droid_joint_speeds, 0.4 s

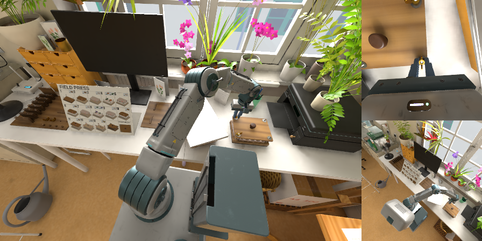R joints 108 63 -34 68 35 59 -58, -314 -530 92, 0 0 -100, 100 5 0, 15. Torso joints 505. Base. Head -80 53. Camera -64 77 774, 10 -60 -80, -99 -17 0

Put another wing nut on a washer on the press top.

[0.00, 0.00, 0.00, 0.00, 0.00, -0.01, 0.00, 0.57, 0.000, 0.000, 0.000, 0.000, 0.00, 0.00]
